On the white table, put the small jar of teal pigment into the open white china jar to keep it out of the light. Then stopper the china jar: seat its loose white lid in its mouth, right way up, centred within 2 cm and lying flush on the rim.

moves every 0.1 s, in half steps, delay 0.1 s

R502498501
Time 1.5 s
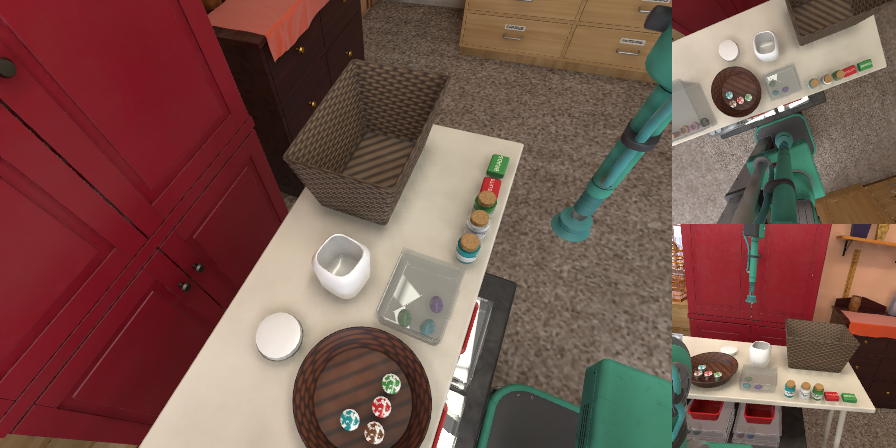C556 R547576296498600500560501580040e622521238

R501504503506500500500
R501512507516498498500
R504520512525498497500
R503526519531496498500
R504532521534496497500
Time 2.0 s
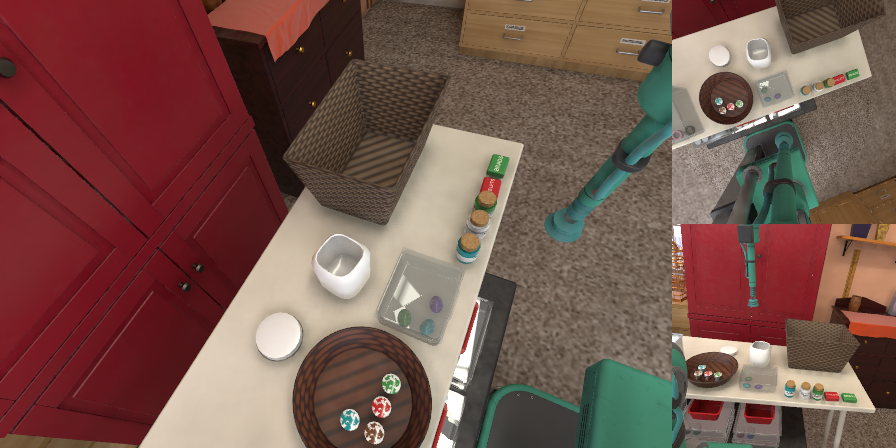C556 R547580298500599514559489580040e625522236

R503538523536496498500
R502546531536492498500
R503558538536490498500
R503552534528490501500
R502532520514494502500
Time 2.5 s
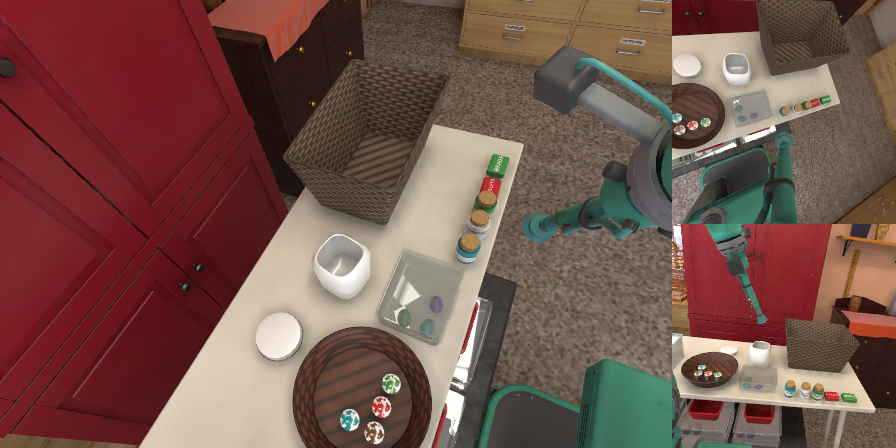C556 R547593306501589545553462576040e634523232

R503520514506496500500
R501520513506496500500
R504520512506496500500
R504518512504496500500
R504518512504496500500
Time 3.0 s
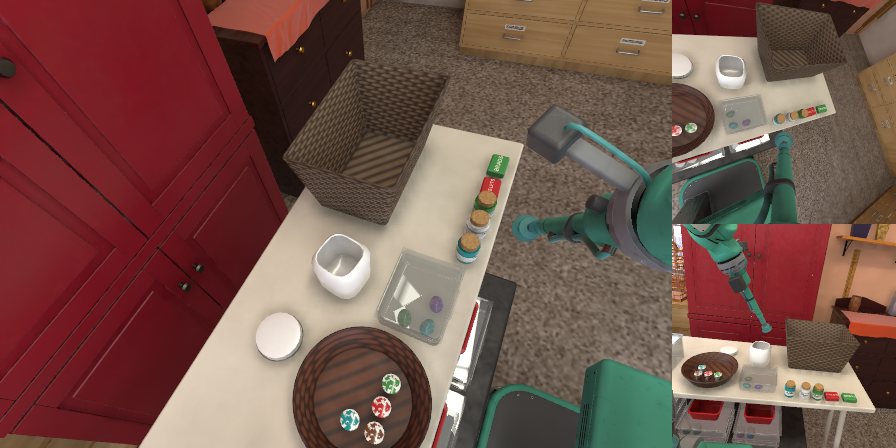C556 R547599311498586551550456575040e636524232

R502516512506496500500
R502518512506496500500
R503522514506494500500
R503528519508492501500
R502528520510492502500
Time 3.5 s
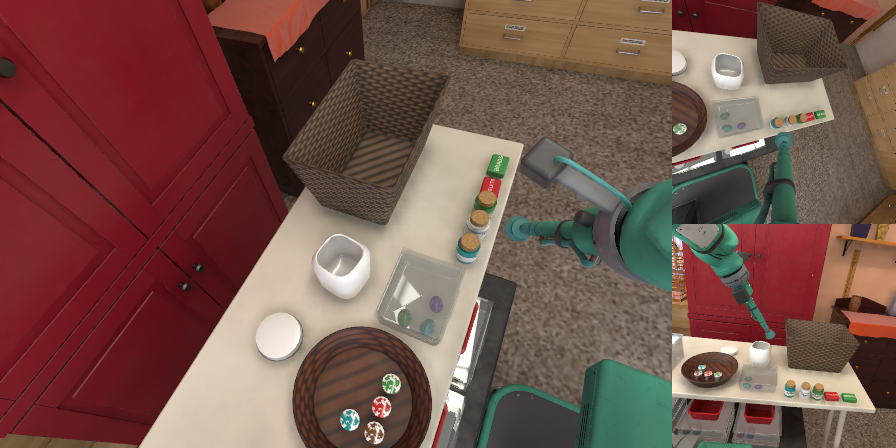C556 R547605314496583556546452575040e636527231

R502528520510492502500
R503530519508492501500
R502536520508490501500
R503556534508484501500
R504576547506478500500
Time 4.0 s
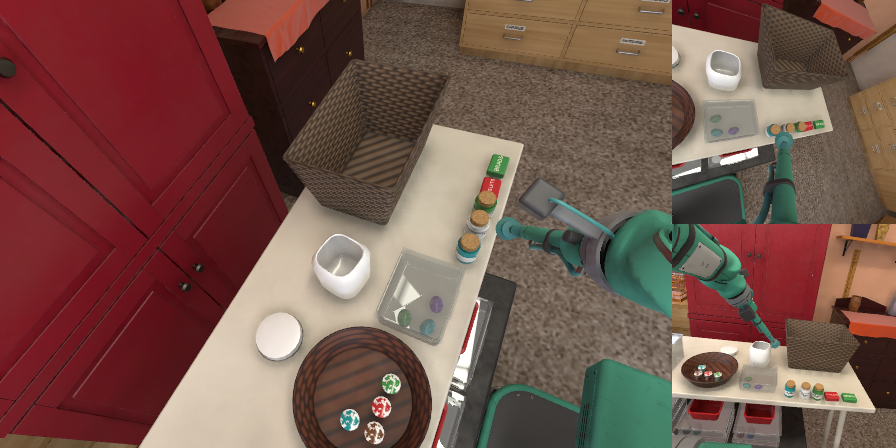C556 R548615320490578562540446574040e639537229

R501578548494474498500
R502568542480474496500
R503558538474476494500
R501548533475478492500
R502544527476478490500
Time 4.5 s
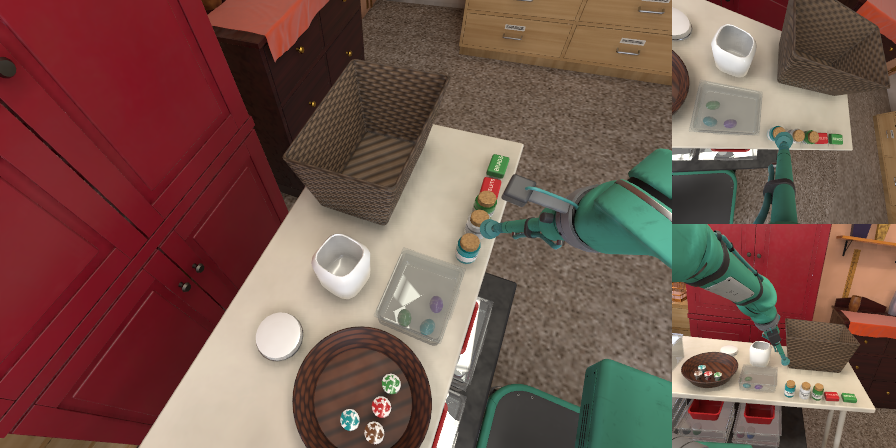C556 R548634332481586547520456588040e629537231

R503542525475478487500
R501536522476478485500
R502534520478480486500
R502526516481482488500
R502518512487486490500
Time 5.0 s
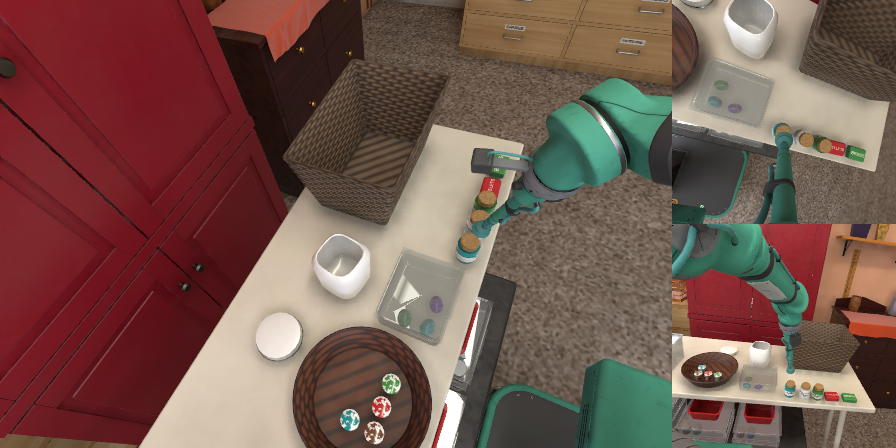C556 R548645339485596522497477597040e613534248

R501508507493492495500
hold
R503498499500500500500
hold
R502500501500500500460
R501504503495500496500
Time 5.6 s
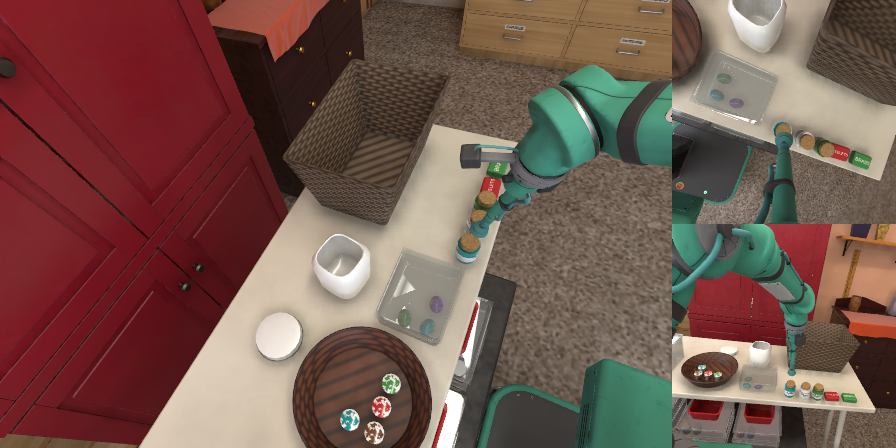C556 R548647340488598517492482598040e609535255

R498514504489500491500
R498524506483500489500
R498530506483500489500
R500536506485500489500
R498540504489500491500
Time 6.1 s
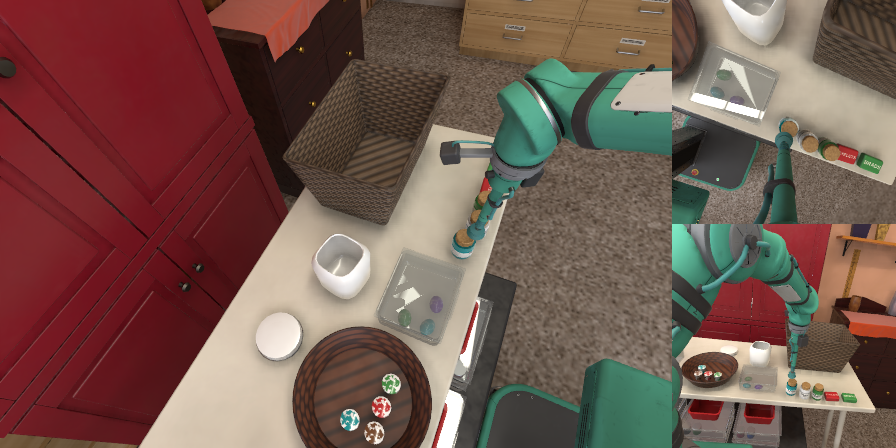C556 R548652341496600506490494599000e602538265

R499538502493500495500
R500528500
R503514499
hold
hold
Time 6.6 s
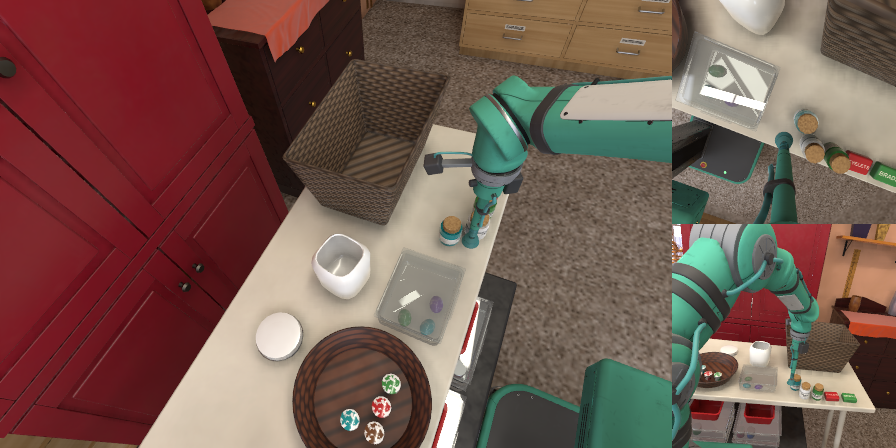C556 R547661342500600500490500600000e597542272

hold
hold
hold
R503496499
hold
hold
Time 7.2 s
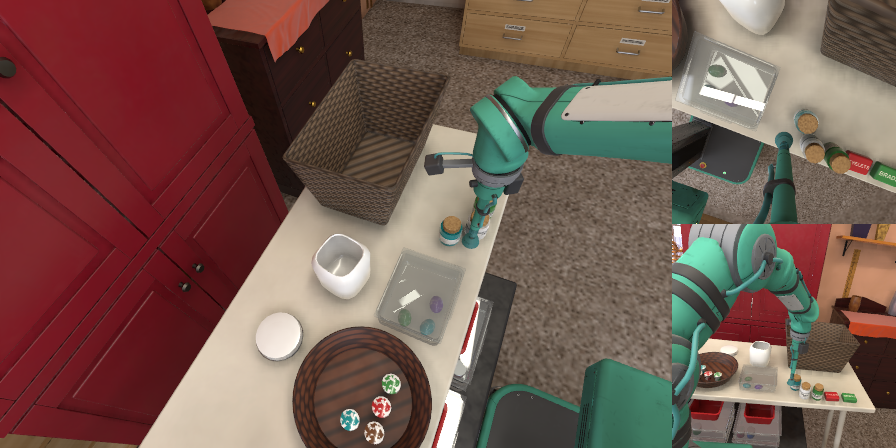C556 R547661342500600500490500600000e597542271

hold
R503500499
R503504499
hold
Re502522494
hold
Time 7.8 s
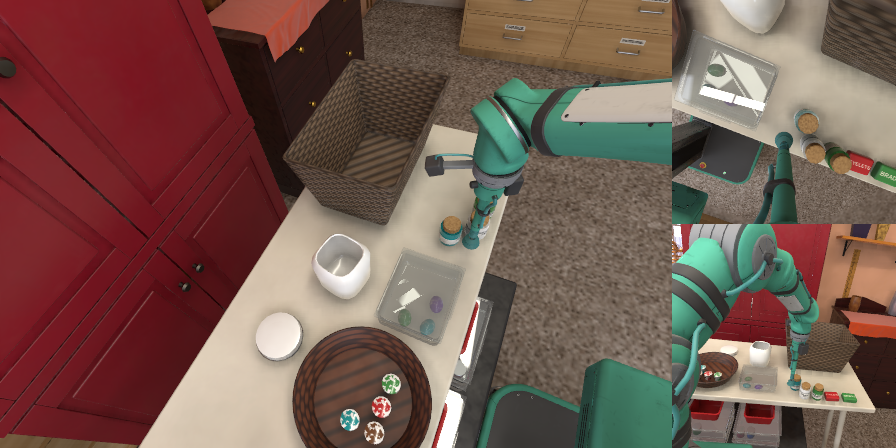C556 R547662342500600500490500600000e597542272

hold
R503472499507500505540
R503446499513500510500
R504438495515500511500
R505450493513500510500
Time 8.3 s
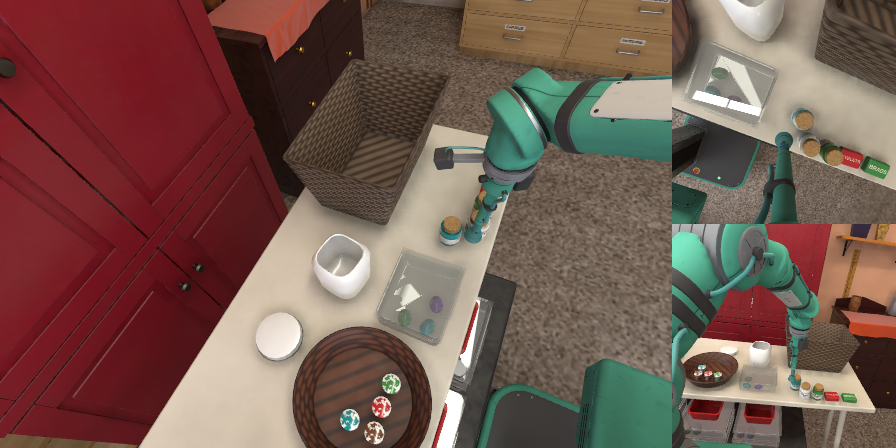C556 R548654342495600507491493599000e601540266

R504468495
Re508506486
R502500501500500500500
hold
hold
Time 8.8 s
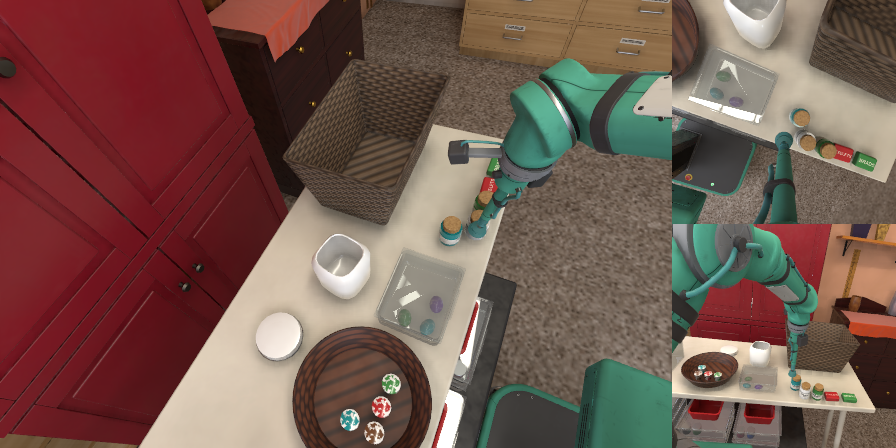C556 R548649341492599511491488599040e606538259

R489500517493500495460
R476504536489502491500
R470516546487502490500
R472524547488500493500
R479534535492500494500
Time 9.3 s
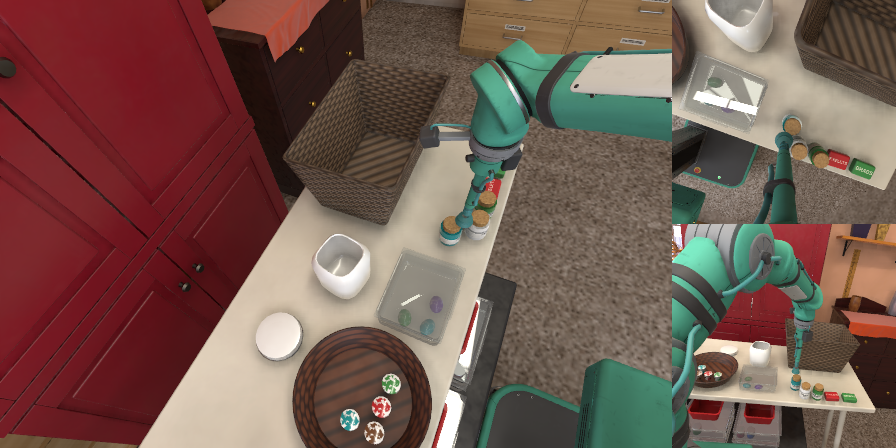C556 R542653350499600502491498600000e595544275

R489538521
R494534508500500500500
R499526502
R503514499
hold
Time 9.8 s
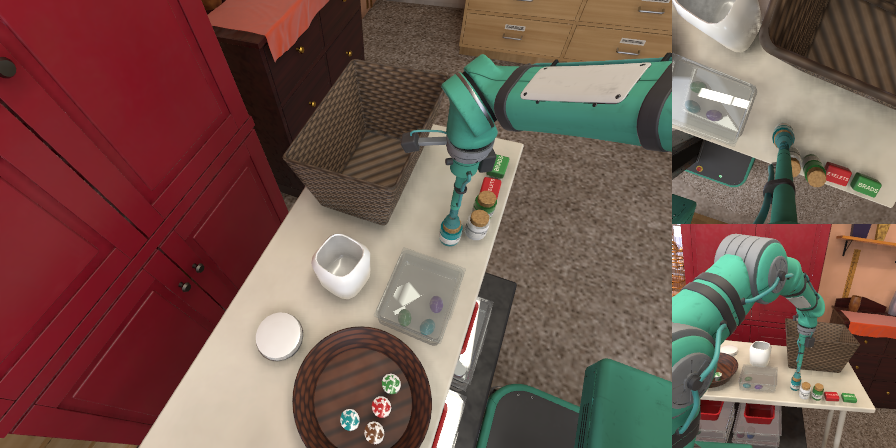C556 R540660353500600500491500600000e591548280

hold
R500502500
R500498500
R500474500
R502444501
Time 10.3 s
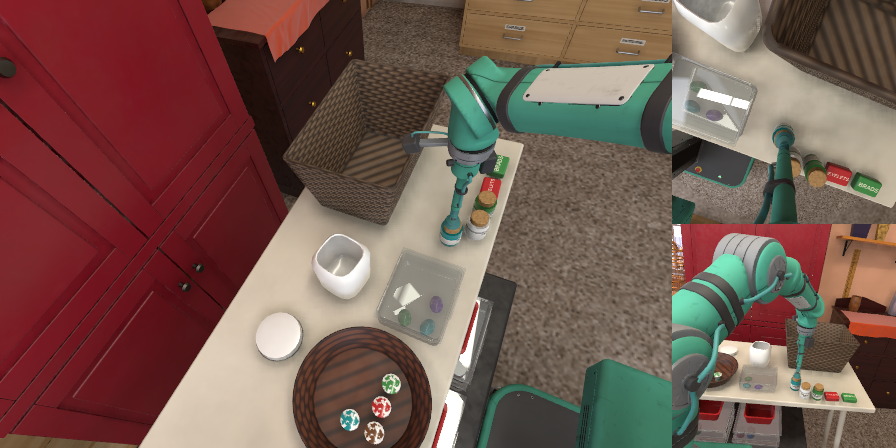C556 R540660353500600500491500600000e591548280

R501418503
R500408500
R489408495500498500500
R475418487498494499500
R457432473498488499500
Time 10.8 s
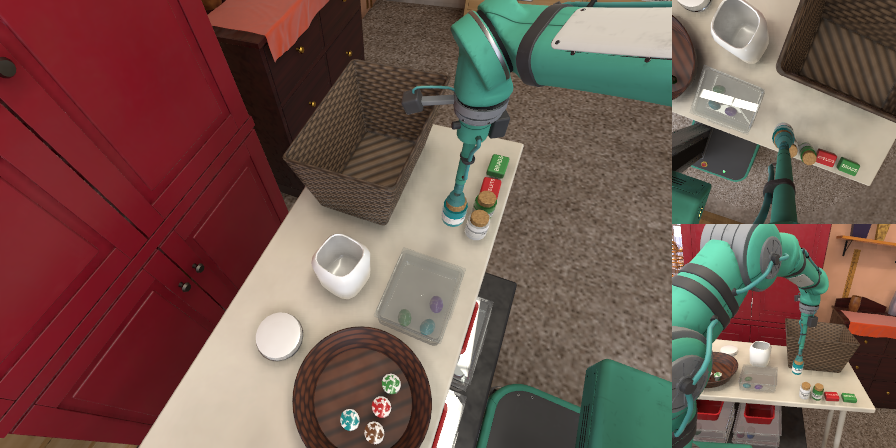C556 R539638352500600501490499599000e594542276

R439448459498486499500
R426466449500482500500
R418480446500480500500
R413490453499480502500
R407496463499482502500
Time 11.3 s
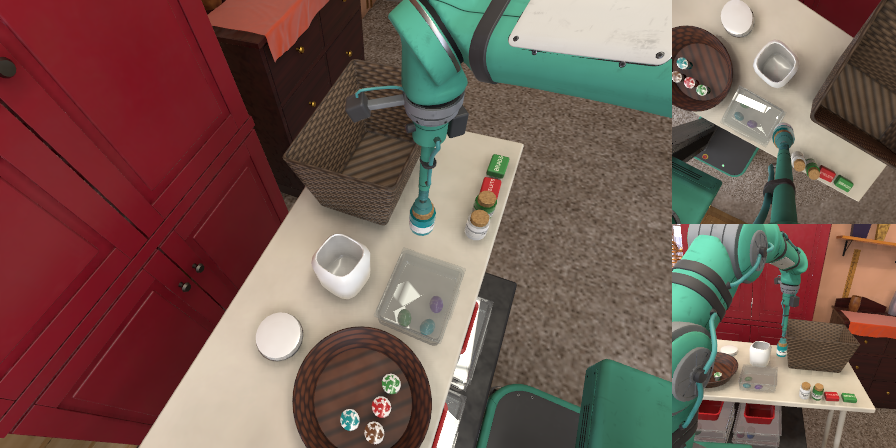C556 R519627340501600501474499597000e588541272

R402500474499484502500
R402502485499486502500
R405506493499488502500
R412508493499488502500
R431514495499492502500
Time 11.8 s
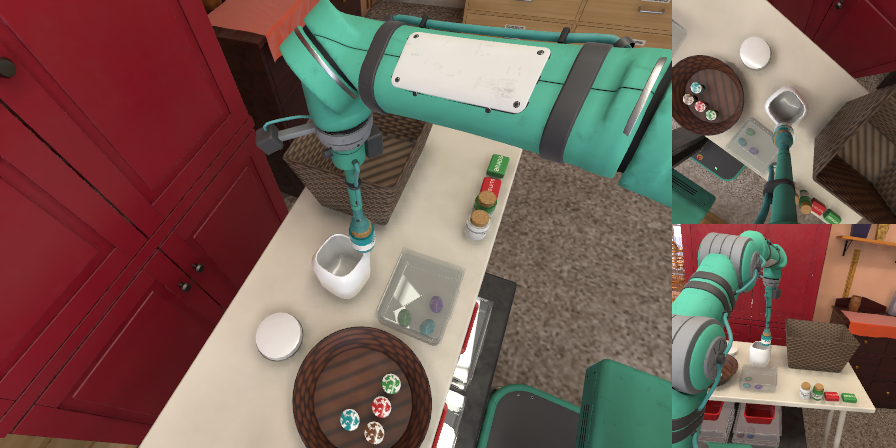C556 R493628334501600500461500592000e571549276

R454516496501494503500
R477510497
hold
R502498501499500502500
hold
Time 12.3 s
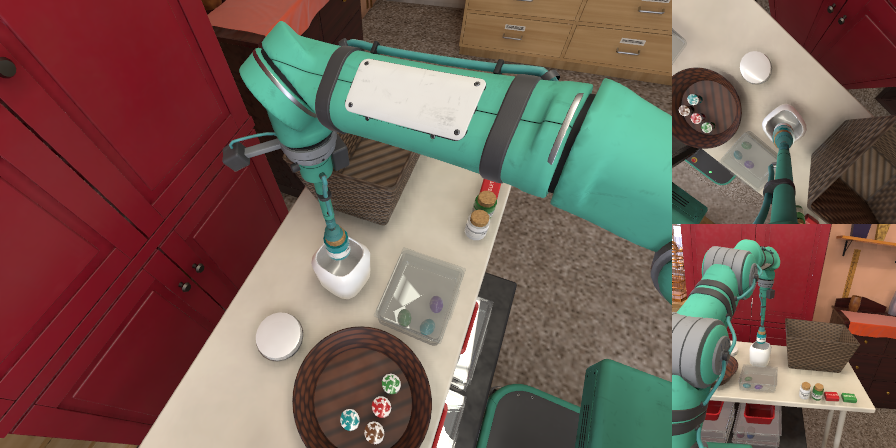C556 R484631333500600500457500590000e563555278

R501504503
R501526503
R502554505
R500576504
R502588501
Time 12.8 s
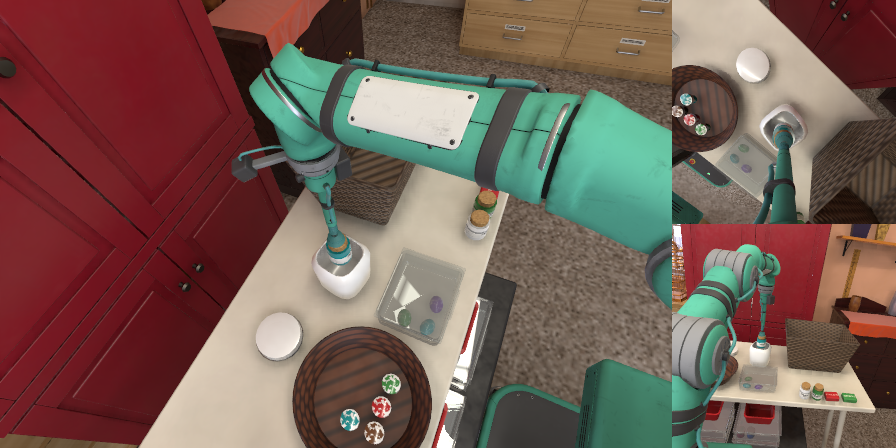C556 R484639334500600500457500590000e563556279

R500584500
R500570500
R502554501
R502536501500500500530
R502518501
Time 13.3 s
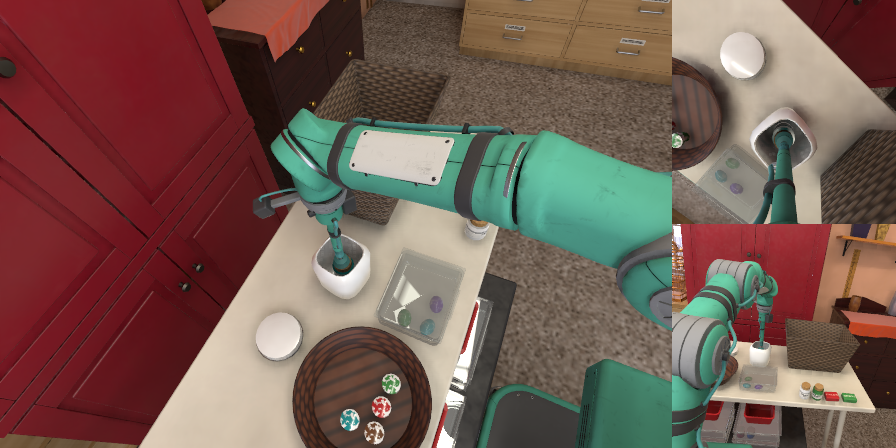C556 R484659334500600500457500590000e561562280

hold
hold
hold
hold
hold
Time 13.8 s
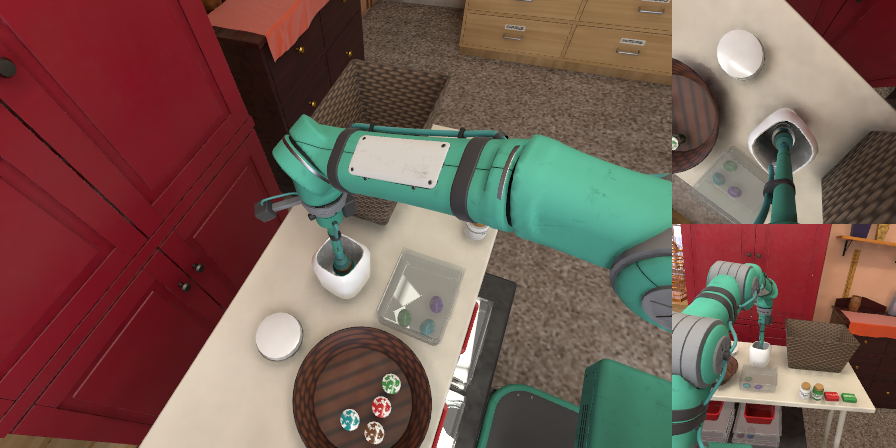C556 R484661334500600500457500590040e561562280

hold
R501470498503500503500
R501440498505500509500
R496428494506498511500
R490436487508496512500
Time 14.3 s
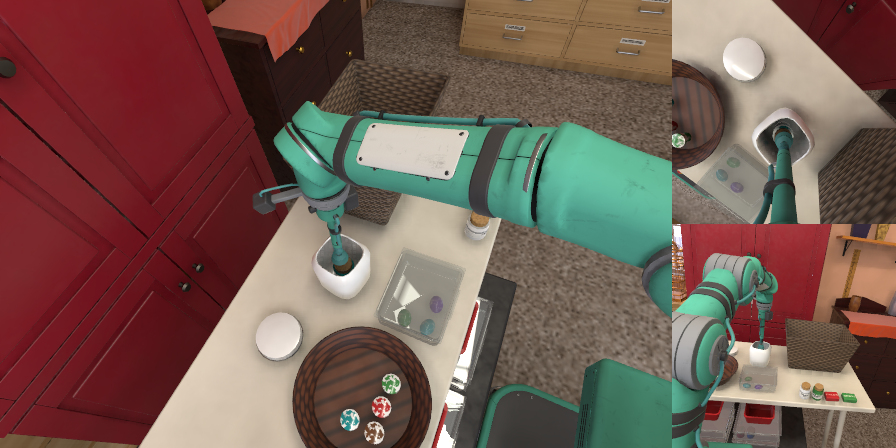C556 R484652334496600503457496590040e564558278

R470450468512494518500
R454462448514490523500
R441476434515486526500
R432488428515484526500
R430500425510482522500
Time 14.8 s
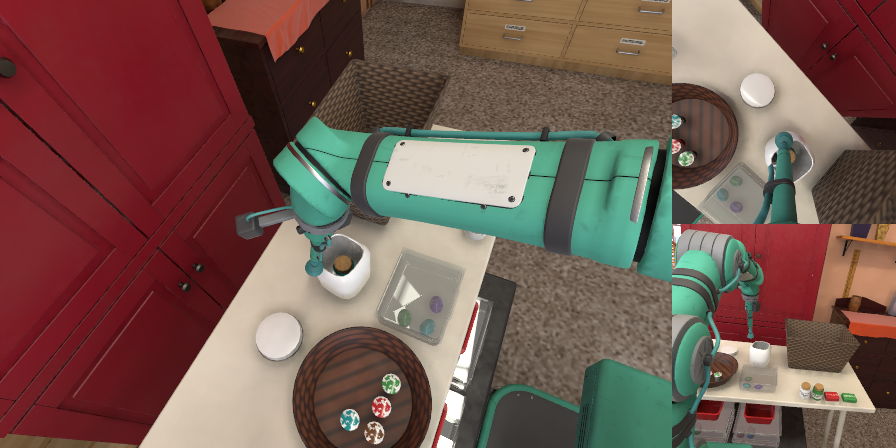C556 R472642321476596514452476584040e572549267

R430512425505482513500
R437530432501486503500
R450548444496488494500
R471554466494492489500
R486550486493496486500
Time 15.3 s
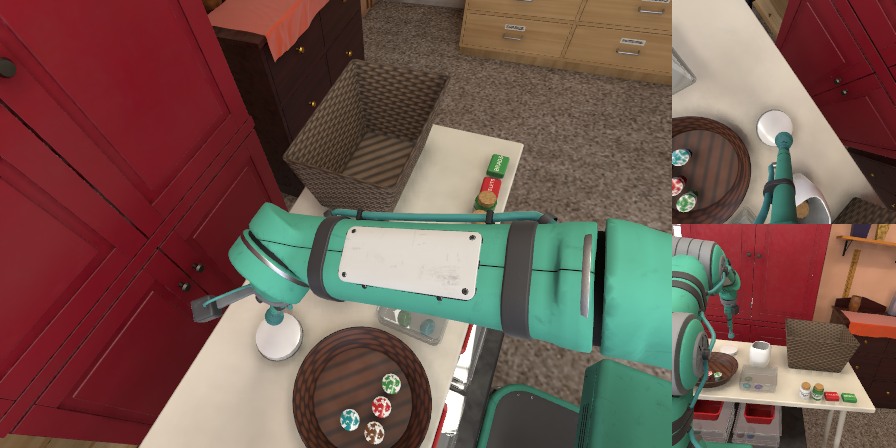C556 R455651303471595512442473576040e566553260

R498530495
hold
hold
hold
hold
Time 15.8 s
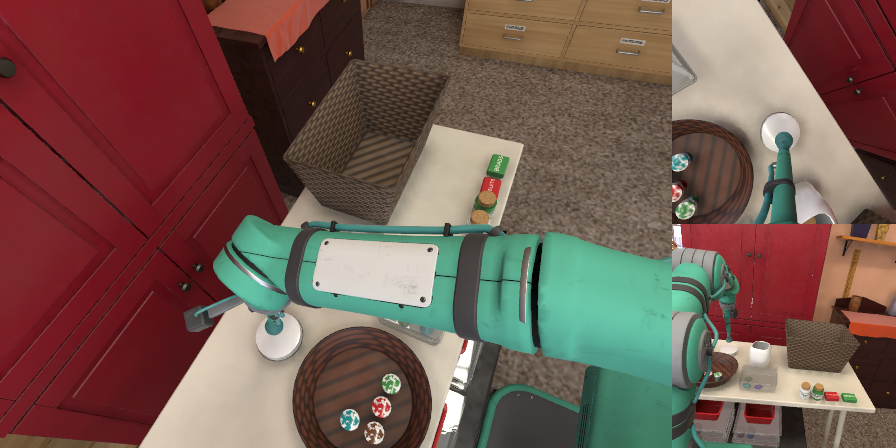C556 R454656302476597509440478577040e559557262

R502498501
hold
R502498501
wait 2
R500504500497500492460
R497512501494500484500e457538515
R495520502491500479500e447556519
R496522500492500477500e444566520
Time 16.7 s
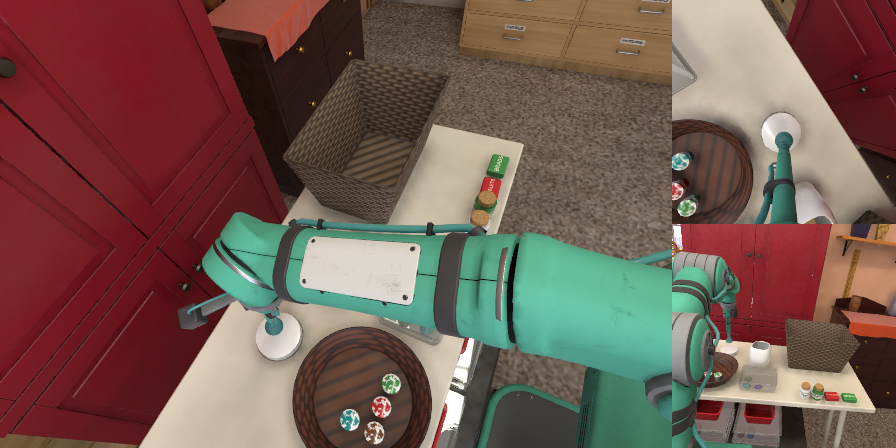C556 R453658303482598507438483577040e555561264

R496528498493500480500e443568517
R496536498493500482500e447570517
R497534501495500487500e462558514
R501532503
R503520499
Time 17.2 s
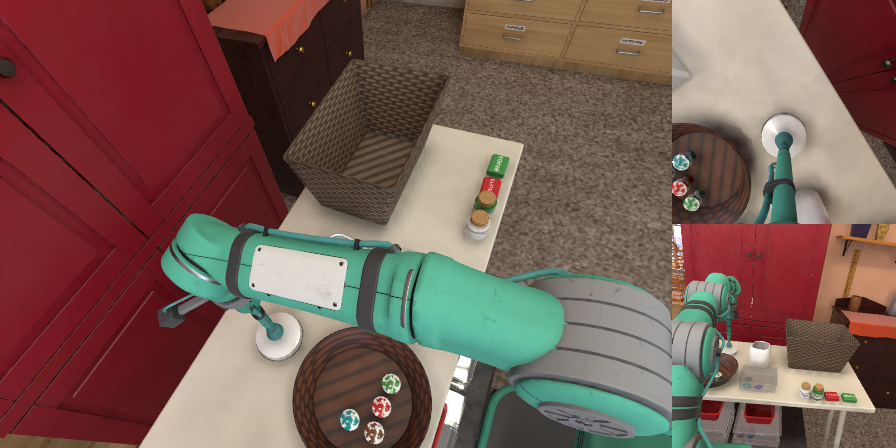C556 R451667303500600500437500578000e541579269

hold
hold
hold
R502472501
R501438503
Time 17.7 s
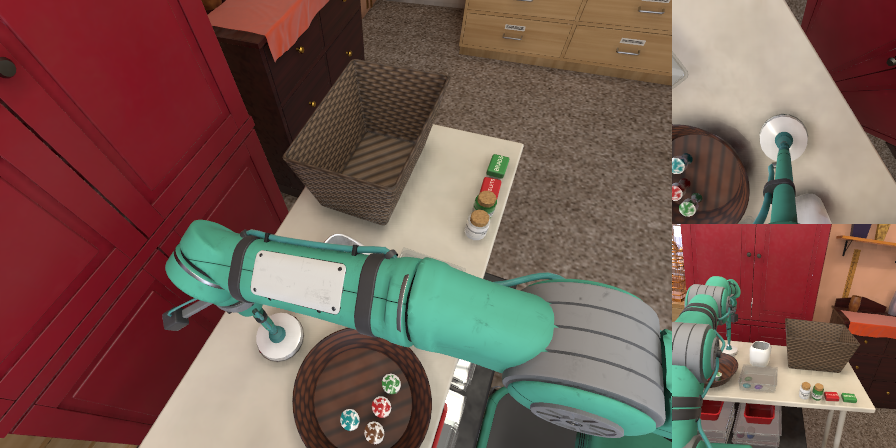C556 R452669303500600500437500578000e541580269

R501406503
R505398504
R515398515500502500500
R531410528498506499500
R550430547498510499500
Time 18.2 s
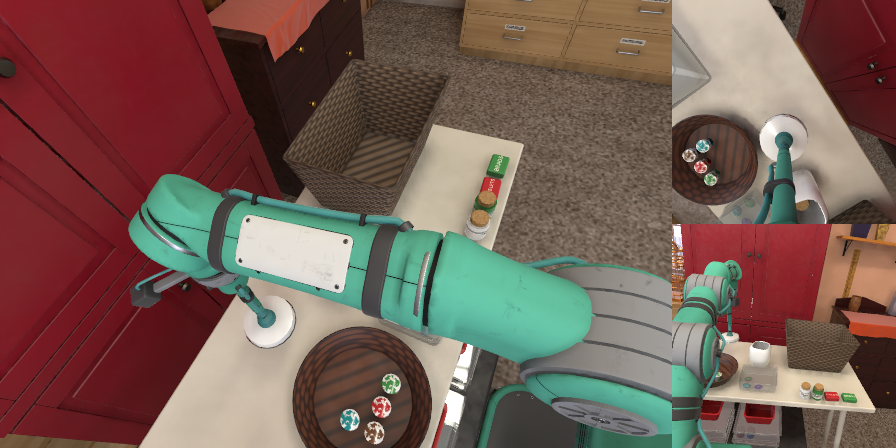C556 R453646304499600501437499578000e543572269

R565450562501514498500
R576472571501516498500
R579488574501516498500
R578500574499516497500
R573504570500516500500
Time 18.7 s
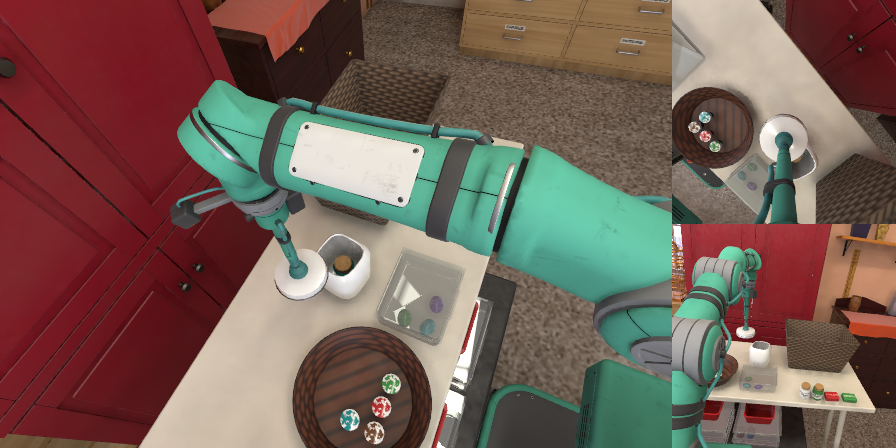C556 R471635321499600500448500585000e555561274

R559512555500514500500
R543514537501510498500
R522510520
hold
R500498500
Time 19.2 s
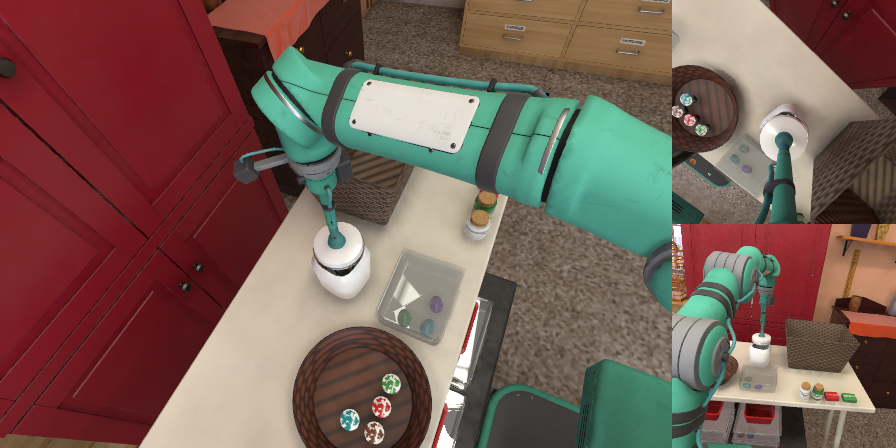C556 R484638334500600500457500590000e563557279

hold
hold
hold
R499516502
R499532502
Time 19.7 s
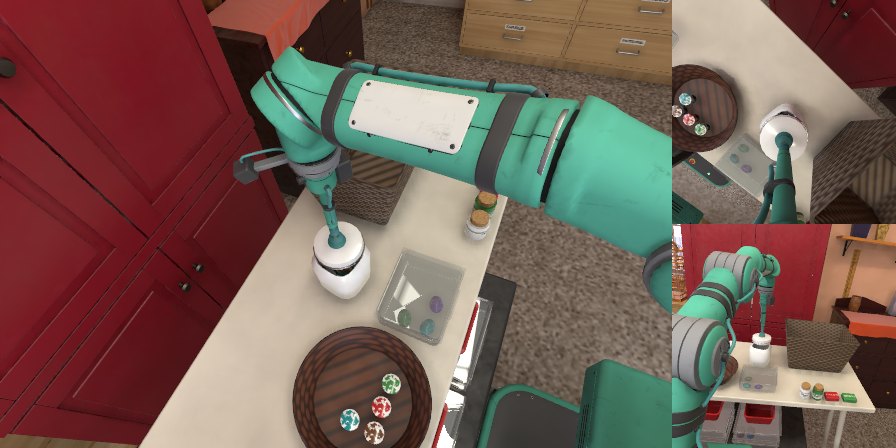C556 R484638334500600500457500590000e563558279

R499534502
R500524500499500502530
R502512501
R502504501
hold
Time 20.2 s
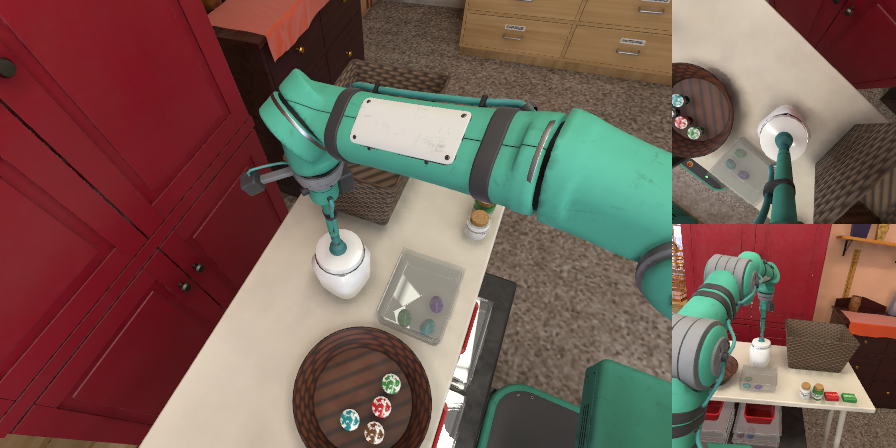C556 R484645334500600500457500590000e563559279

hold
hold
hold
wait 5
Re500508496
R503498499
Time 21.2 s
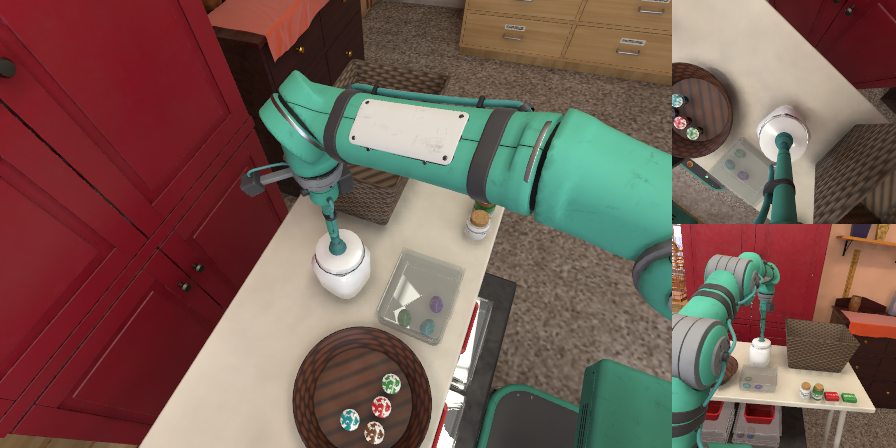C556 R484645334500600500457500590040e563559279

R503498499
hold
R503484497502500501500
R506454496505500504500
R512438492507500509500
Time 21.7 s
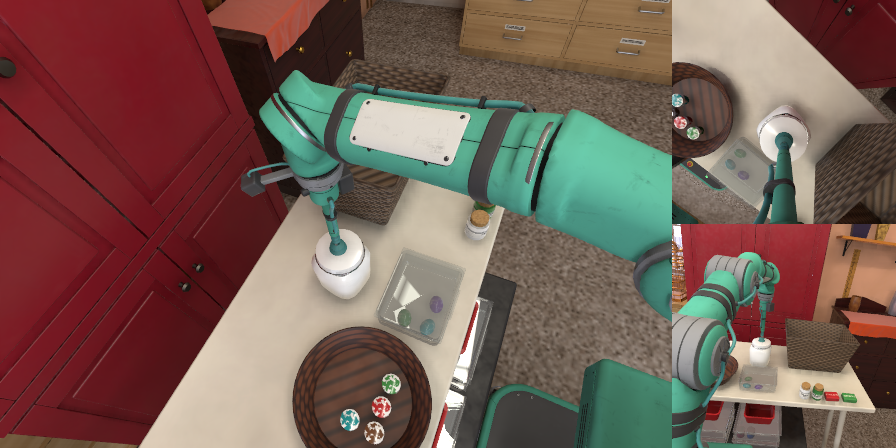C556 R484644334500600500457500590040e563559278

R522442488509500515500
R529450482511500515500
R531454478512500518500
R532464476513500521500
R535470478513500521500
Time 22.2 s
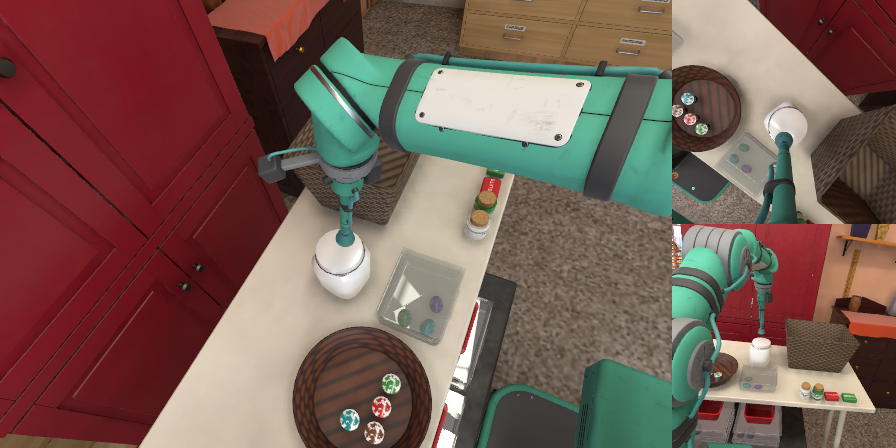C556 R490630330486599510458486590040e579546268

R535474478515500521500
R535476478518500525500
R533478477519500527500
R536480476519500527500
R536480476520500530500
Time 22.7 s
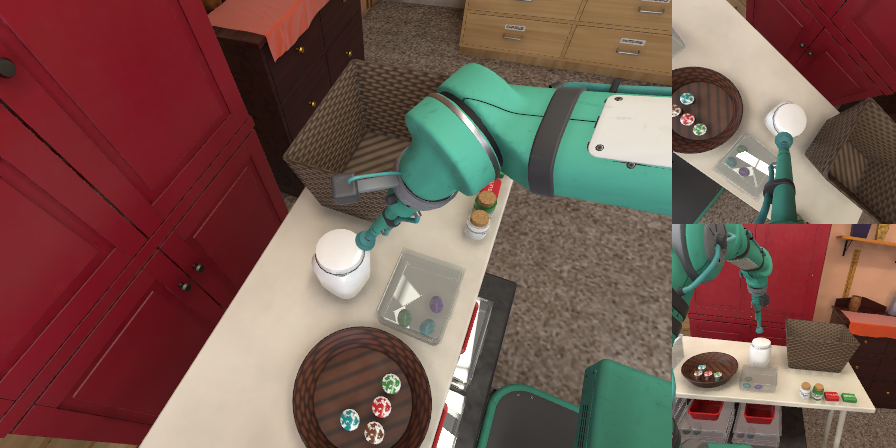C556 R498624324465591524464463586040e603538251

R533480477522500531500
R530482480520500530500
R527484483517500527500
R517490490511500515500
hold
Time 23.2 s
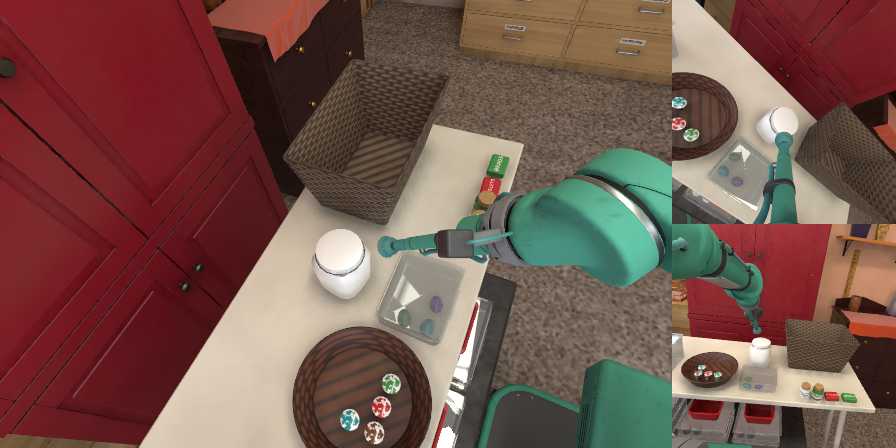C556 R506619318443573539477441577040e626540235

R500498500500500500500
R502498501
hold
hold
hold
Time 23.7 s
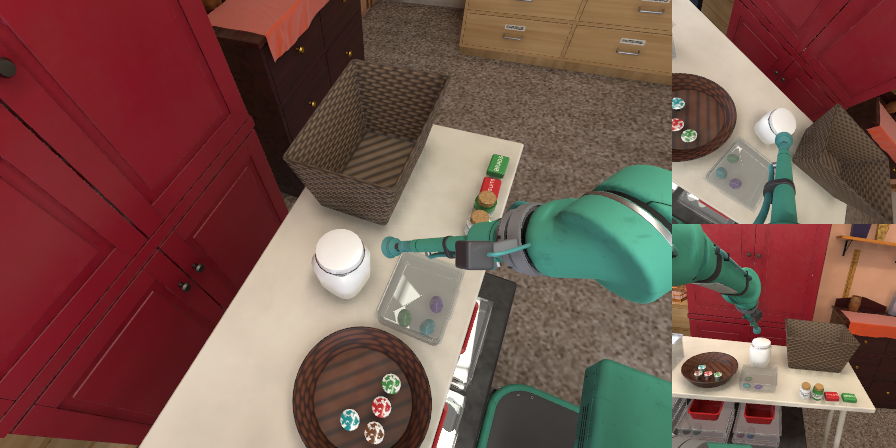C556 R507619318442571540478439576040e628541234

hold
hold
hold
hold
hold
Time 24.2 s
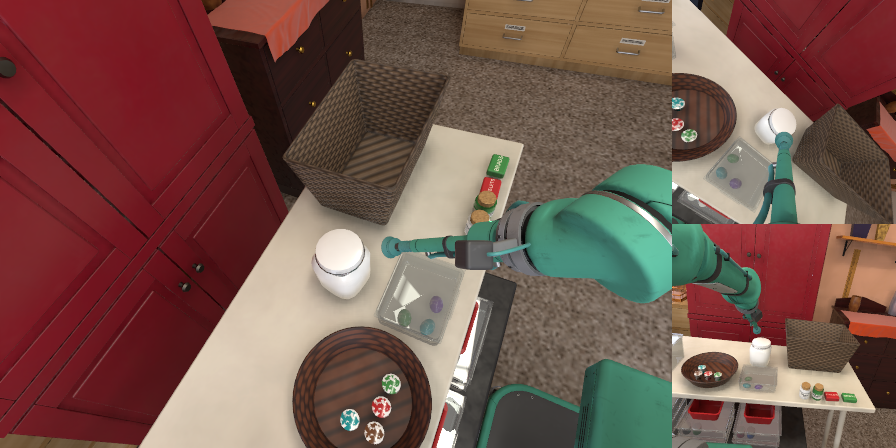C556 R507619318442571540478439576040e628541234

done
